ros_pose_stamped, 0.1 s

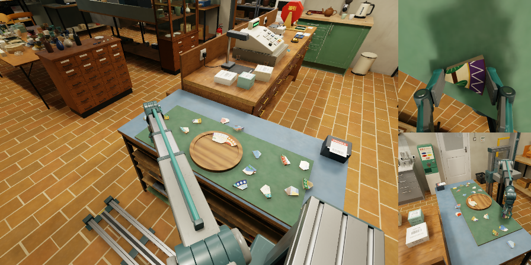R 657 -383 829, 0 0 -100, -76 -65 0, 55. Base. Camera 4 103 1601, 43 -60 -68, -81 -59 0
pose: {position: {x: 0.6568, y: -0.3829, z: 0.8293}, orientation: {x: 0.909, y: -0.417, z: 0.000, w: 0.001}}
gripper: {position: 0.0555}
base: {forward: 0.0000, left: 0.0000, turn_left: 0.000}

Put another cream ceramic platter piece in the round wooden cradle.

pose: {position: {x: 0.6568, y: -0.3829, z: 0.8373}, orientation: {x: 0.909, y: -0.417, z: 0.000, w: 0.002}}
gripper: {position: 0.0479}
